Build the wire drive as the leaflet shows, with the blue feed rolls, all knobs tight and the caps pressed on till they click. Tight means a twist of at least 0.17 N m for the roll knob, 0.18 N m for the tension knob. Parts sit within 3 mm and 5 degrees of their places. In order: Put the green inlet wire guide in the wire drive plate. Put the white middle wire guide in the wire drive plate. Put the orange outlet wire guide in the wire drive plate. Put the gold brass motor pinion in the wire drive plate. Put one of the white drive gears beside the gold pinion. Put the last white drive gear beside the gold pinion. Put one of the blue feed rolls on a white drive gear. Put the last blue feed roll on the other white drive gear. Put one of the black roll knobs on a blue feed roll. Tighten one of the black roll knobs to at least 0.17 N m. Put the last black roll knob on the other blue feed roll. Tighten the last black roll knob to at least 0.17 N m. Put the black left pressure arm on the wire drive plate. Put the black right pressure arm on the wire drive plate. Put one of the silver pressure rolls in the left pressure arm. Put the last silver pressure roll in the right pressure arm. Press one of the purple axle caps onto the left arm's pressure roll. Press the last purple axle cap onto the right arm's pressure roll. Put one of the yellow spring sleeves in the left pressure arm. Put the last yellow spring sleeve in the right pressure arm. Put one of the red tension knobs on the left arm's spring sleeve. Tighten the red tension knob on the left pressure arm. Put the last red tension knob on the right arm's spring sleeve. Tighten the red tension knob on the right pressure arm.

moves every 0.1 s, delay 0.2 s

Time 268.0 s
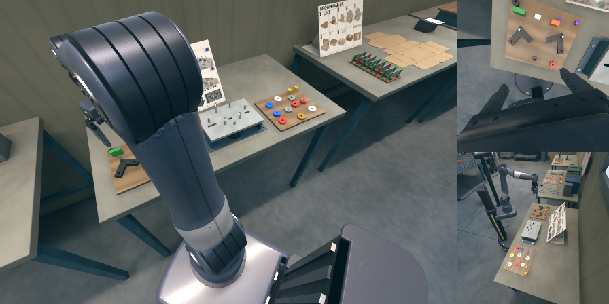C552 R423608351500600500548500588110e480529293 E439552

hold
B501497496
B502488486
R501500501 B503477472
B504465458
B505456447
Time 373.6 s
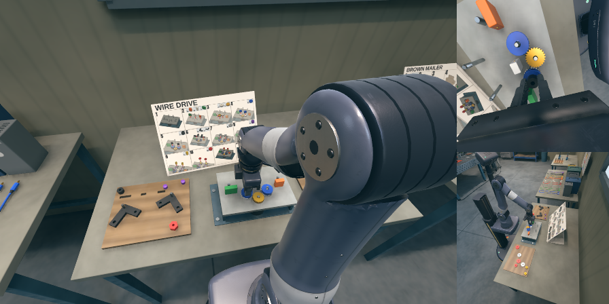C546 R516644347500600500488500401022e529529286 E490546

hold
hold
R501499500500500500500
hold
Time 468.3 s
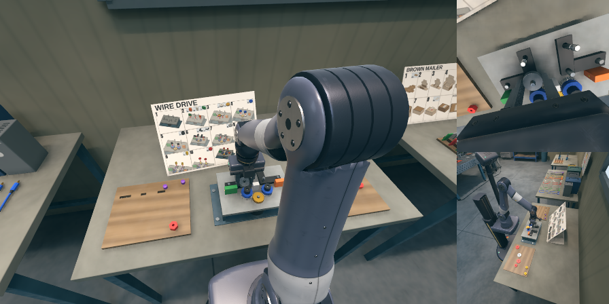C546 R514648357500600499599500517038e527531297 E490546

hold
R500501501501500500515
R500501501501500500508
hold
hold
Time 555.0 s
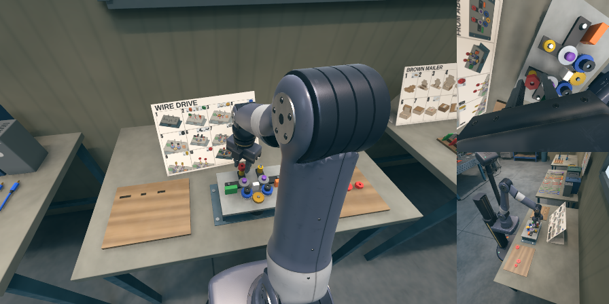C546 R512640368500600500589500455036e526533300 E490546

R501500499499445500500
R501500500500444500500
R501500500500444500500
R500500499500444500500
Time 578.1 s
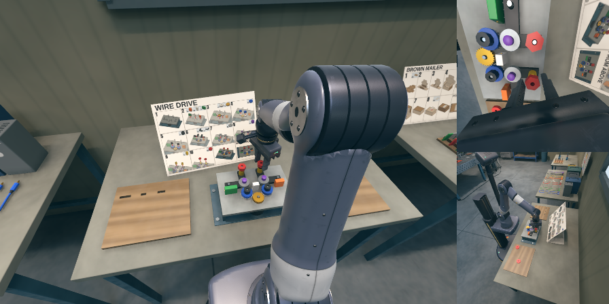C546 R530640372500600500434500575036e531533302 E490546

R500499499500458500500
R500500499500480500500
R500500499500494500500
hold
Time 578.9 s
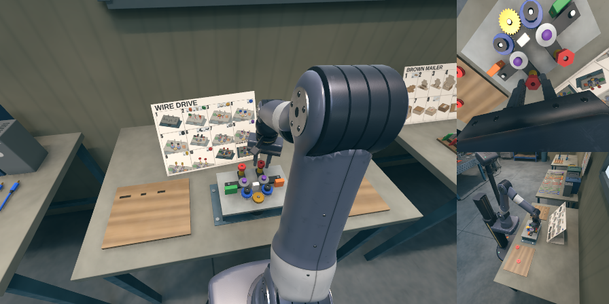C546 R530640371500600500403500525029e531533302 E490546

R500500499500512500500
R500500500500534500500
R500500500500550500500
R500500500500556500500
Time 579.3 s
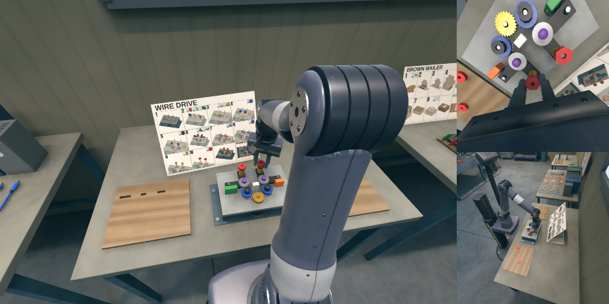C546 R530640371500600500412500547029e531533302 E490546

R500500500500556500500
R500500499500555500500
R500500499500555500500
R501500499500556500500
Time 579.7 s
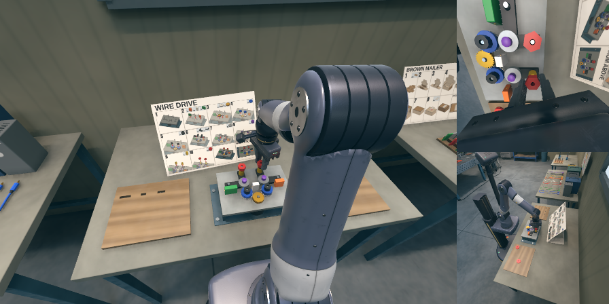C546 R529640372500600500475500597029e531533302 E490546

R501500499500556500500
R501500499500556500500
R501500499500556500500
R500500500500555500500
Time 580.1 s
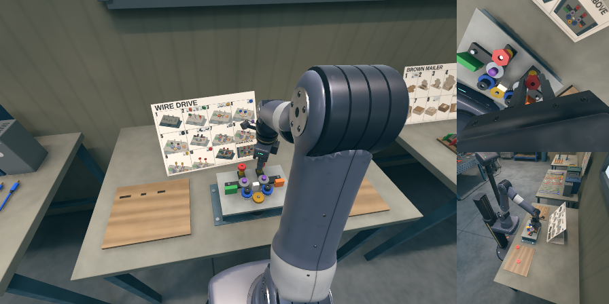C546 R530640372500600500556500583029e531533302 E490546

R500500500500555500500
R500500500500555500500
R500500500500556500500
R500500500500556500500
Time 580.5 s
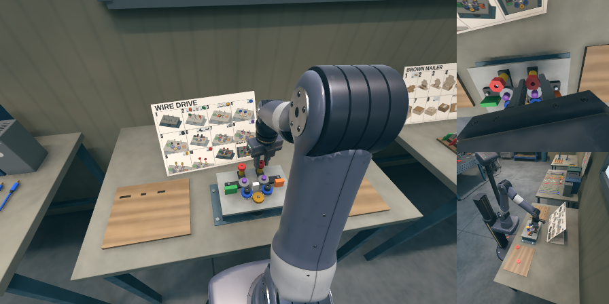C546 R530640372500600500599500515029e531533302 E490546

R500500500500557500500
R500500500500556500500
R500500500500556500500
R500500500500556500500
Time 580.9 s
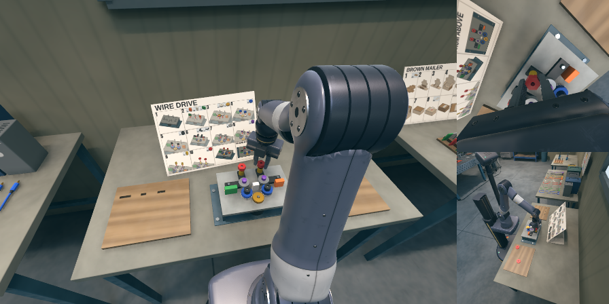C546 R530640372500600500577500436029e531533302 E490546

R500500500500555500500
R500500499500555500500
R500500499500556500500
R500500500500556500500
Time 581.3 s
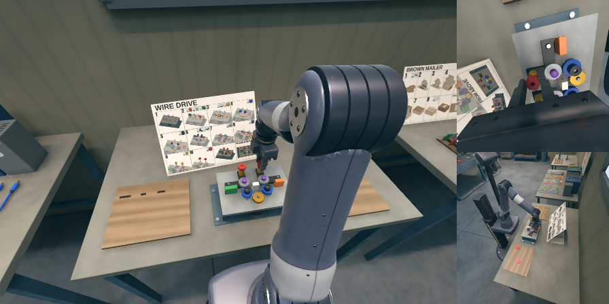C546 R530640372500600500504500400029e531533302 E490546

R500500500500544500500
R500500500500522500500
hold
hold
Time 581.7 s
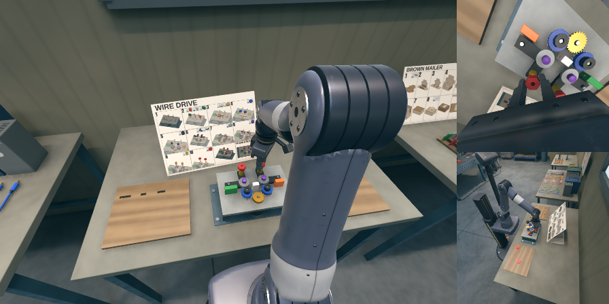C546 R530640372500600500447500415029e531533302 E490546

R500500500500499500514
R500500500500499500507
hold
hold
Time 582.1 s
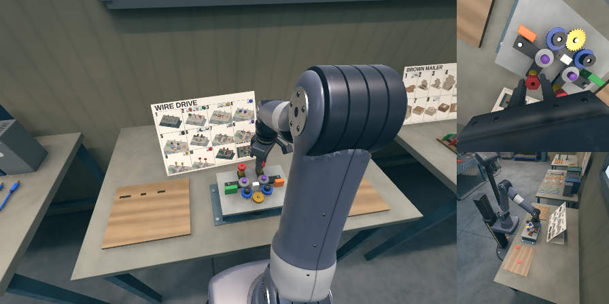C546 R530640372500600500446500416036e531533302 E490546

R501499499500496500500
R501500499500477500500
R501500499500456500500
R500500500500447500500
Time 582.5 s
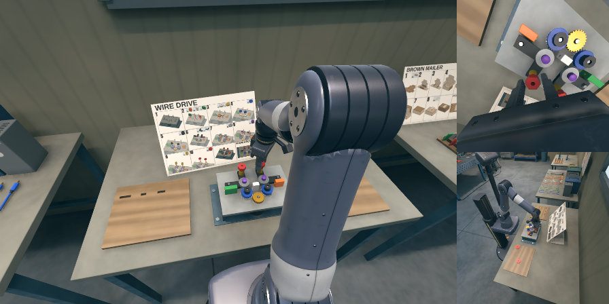C546 R530640372500600500460500409036e531533302 E490546

R500499500500445501500
R500499500500445501500
R501499499500445500500
R501500499500444500500
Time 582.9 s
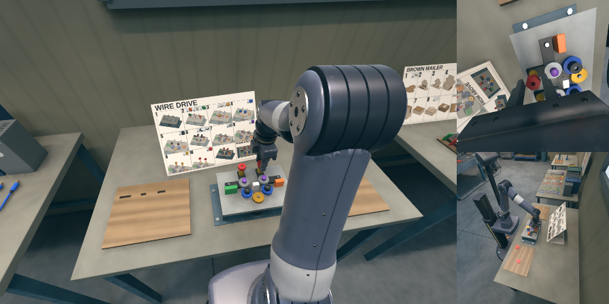C546 R530640372500600500539500408036e531533302 E490546

R500500499500444500500
R500500500500444500500
R501499500500445500500
R501499499500445500500
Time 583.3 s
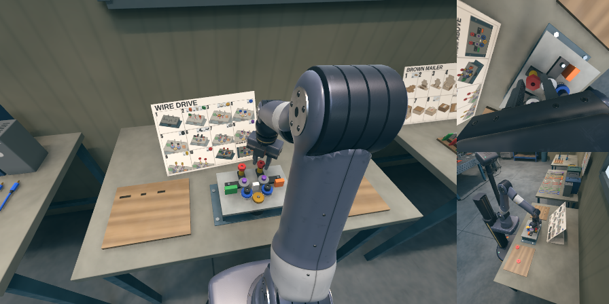C546 R530640372500600500595500468036e531533302 E490546

R500499499500444500500
R500500499500444500500
R501500500500444500500
R501500500500444500500
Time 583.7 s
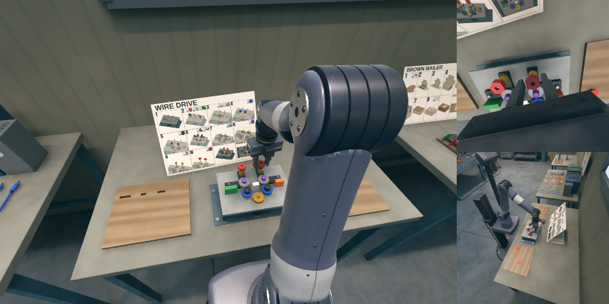C546 R530640372500600500588500548036e531533302 E490546

R501499500500445500500
R500499499500445500500
R500500498500445500500
R500500499500444500500
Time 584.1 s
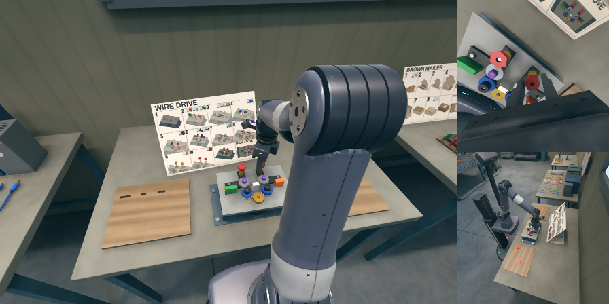C546 R530640372500600500523500597036e531533302 E490546

R501500500500444500500
R501500500500445500500
R501500499500444500500
R500500500500444500500
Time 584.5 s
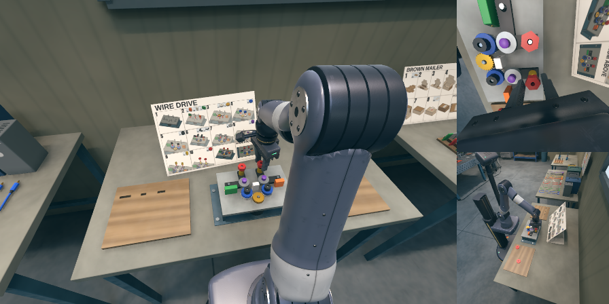C546 R530640372500600500443501582036e531533302 E490546

R500499500500448500500
R500499500500467500500
hold
R501500499500498501500
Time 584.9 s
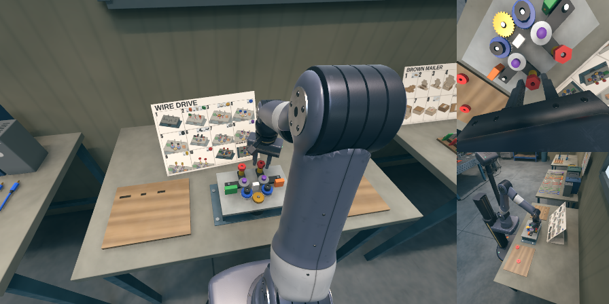C546 R530640372501600500404501526036e531533302 E490546

R501500499500500501464
hold
hold
hold
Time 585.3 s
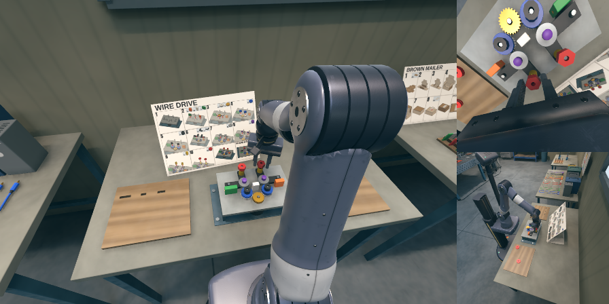C546 R530640372500600500403500525029e531533302 E490546

R501499500500504500500
R501499499500523499500
R501499499500544499500
R501499499500554500500
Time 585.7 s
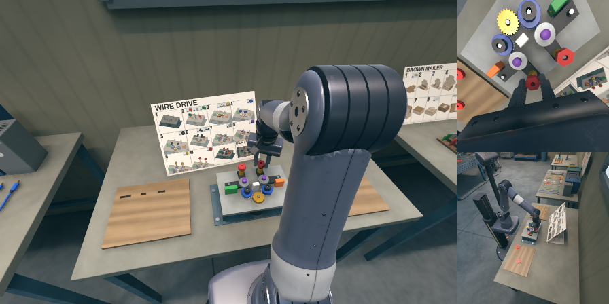C546 R530640372500600500408500538029e531533302 E490546

R501499499500555500500
R501499499500556499500
R501499499500556499500
R501499499500556500500
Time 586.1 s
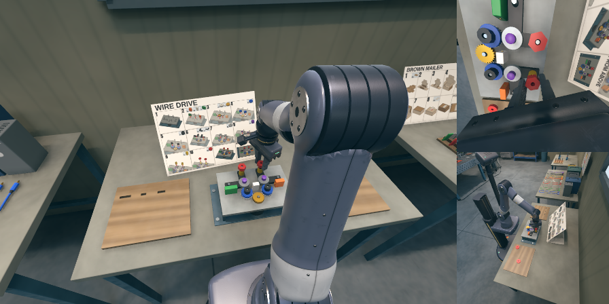C546 R530640371500600500466500594029e531533302 E490546

R501499500500556500500
R500499500500556500500
R500499500500556500500
R500499500500556500500
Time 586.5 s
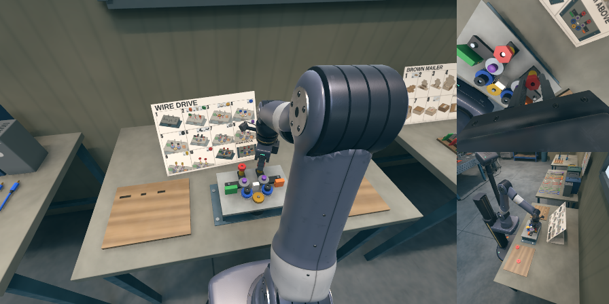C546 R530640372500600500547500588029e531533302 E490546

R500499500500555500500
R500499500500555500500
R500499500500556500500
R500499500500556500500
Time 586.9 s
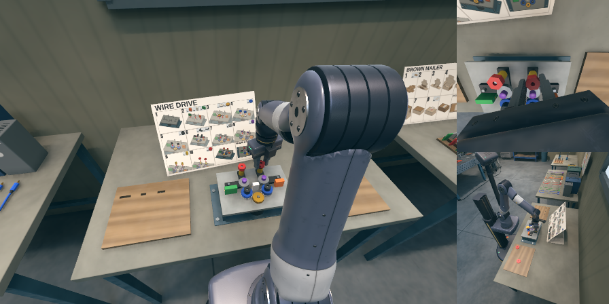C546 R530640372500600500597500525029e531533302 E490546

R500499500500556500500
R501499500500556500500
R501499500500556500500
R501499500500556500500
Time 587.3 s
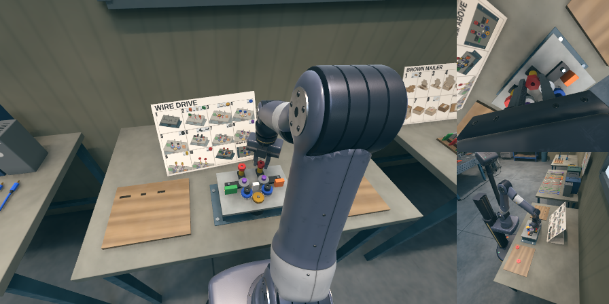C546 R530640372500600500583500444029e531533302 E490546

R501499500500556500500
R501499500500556500500
R501499500500555500500
R501499500500556500500
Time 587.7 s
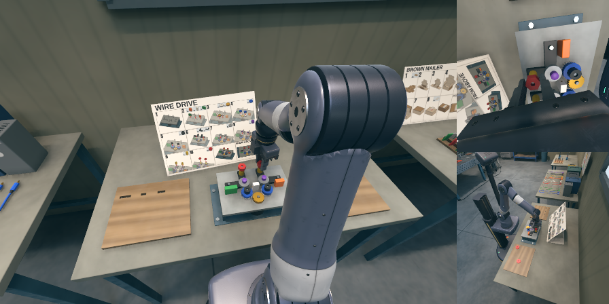C546 R530640372500600500514500401029e531533302 E490546

R501499500500552500500
R501499500500533500500
hold
R501499500500502500500
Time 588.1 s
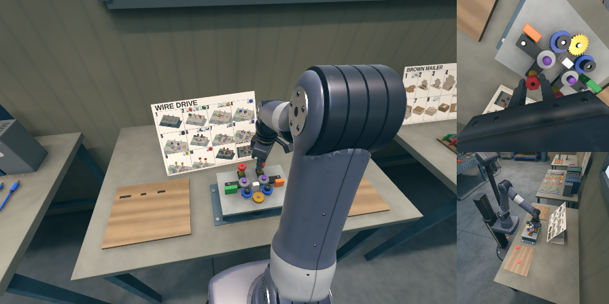C546 R530640372500600500448500415029e531533302 E490546

hold
hold
R501499500500499500514
R501499500500499500507
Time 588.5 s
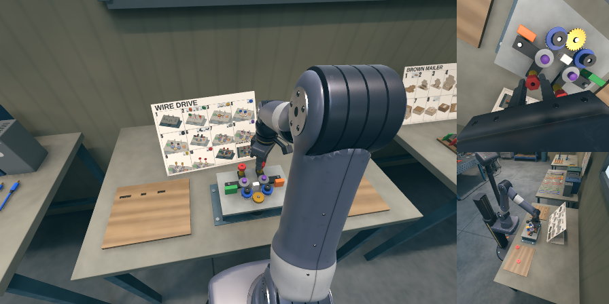C546 R530640372500600500446500416029e531533302 E490546

hold
hold
R501500499500496500500
R500500499500477500500
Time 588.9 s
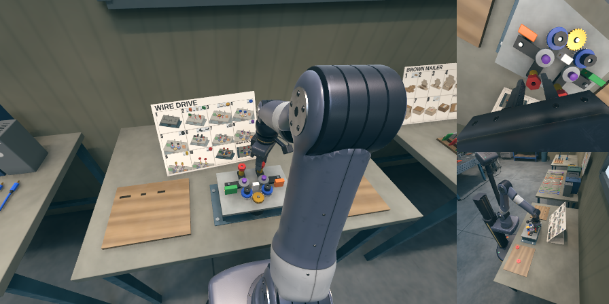C546 R530640372500600500446500416036e531533302 E490546

R500499499500456500500
R500499499500446500500
R500499499500445500500
R500500499500444500500
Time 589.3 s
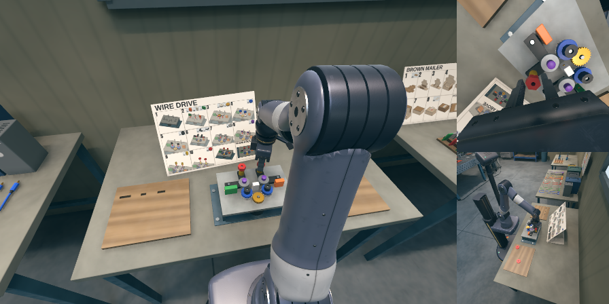C546 R530640372500600500498500400036e531533302 E490546

R500500500500444500500
R501499500500444500500
R501499500500444500500
R501499499500444500500
